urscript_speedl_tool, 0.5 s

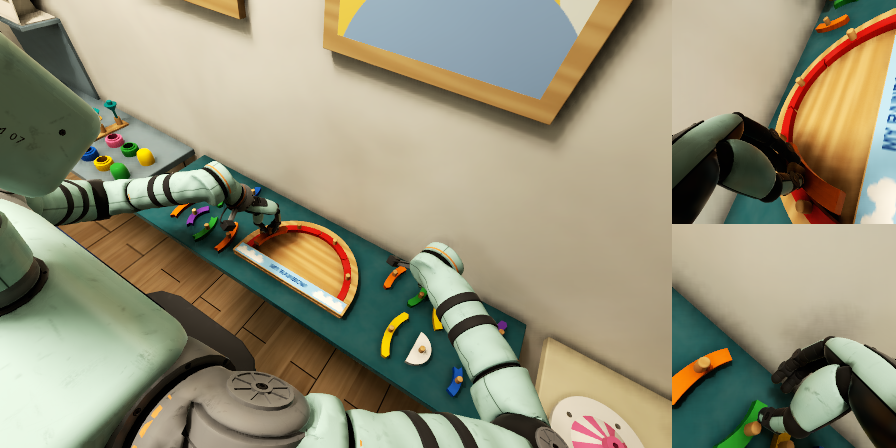R 263 644 395, 0 100 0, 60 0 80, 26, tips 13 20 104, 20 59 106, 5 59 105. L -123 639 520, 0 100 0, -90 0 -44, 2, tips 12 -32 104, 20 -50 106, 5 -43 105. Base. Camera 707, 6 76 65, 100 -8 0

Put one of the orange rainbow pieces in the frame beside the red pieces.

speedl(in_tool([0.000, 0.000, 0.000, 0.00, 0.00, 0.00]), a=5) # right
rq_move(172) # right
set_thumb([0.000, 0.000, 0.000]) # right
set_index([0.000, 0.000, 0.000]) # right
set_middle([0.000, 0.000, 0.000]) # right
speedl(in_tool([-0.008, 0.002, 0.015, 0.03, 0.05, -0.02]), a=5) # left
rq_move(255) # left
set_thumb([0.000, 0.000, 0.000]) # left
set_index([0.000, 0.000, 0.000]) # left
set_middle([0.000, -0.004, 0.004]) # left
set_base([0.000, 0.000, 0.000])
